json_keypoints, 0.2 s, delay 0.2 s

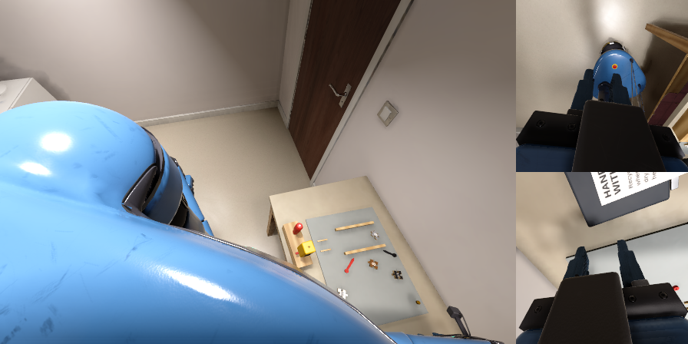R 259 -555 103, -1 0 -100, -56 83 0, 44. L 219 471 205, 0 0 -100, 64 -77 0, 26. Base. Camera 89 35 948, 45 27 -85, 52 -86 0
{"right": {"points": [259.7, -554.7, 223.3, 276.9, -581.0, 103.1, 240.9, -528.0, 103.5]}, "left": {"points": [219.2, 470.8, 324.8, 233.9, 453.3, 204.8, 204.5, 488.5, 204.8]}, "base": [0.0, 0.0, 0.000]}

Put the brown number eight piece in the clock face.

{"right": {"points": [327.4, -478.2, 221.9, 355.0, -494.3, 101.8, 299.6, -462.2, 101.9]}, "left": {"points": [219.3, 471.0, 324.6, 234.1, 453.4, 204.6, 204.7, 488.6, 204.6]}, "base": [0.0, -0.2, 0.000]}
